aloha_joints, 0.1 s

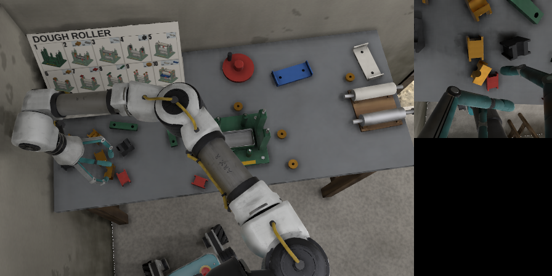R joints 86 -1 -100 60 -88 96 6, 502 82 67, -17 -25 -95, -54 -78 31, 71, tips 0 46 164, 34 20 200, -34 20 200. Torso joints 370. Base. Camera 108 -70 1179, 28 -14 -95, -46 -89 0
[1.499, -0.013, -1.749, 1.045, -1.543, 1.680, 0.097, 0.40, 0.000, 0.046, 0.164, 0.034, 0.020, 0.200, -0.034, 0.020, 0.200, 0.370, 0.000, 0.000, 0.000]

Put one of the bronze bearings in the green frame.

[1.464, -0.026, -1.767, 1.016, -1.563, 1.648, 0.086, 0.41, 0.000, 0.045, 0.164, 0.035, 0.020, 0.200, -0.035, 0.020, 0.200, 0.370, 0.000, 0.000, 0.000]
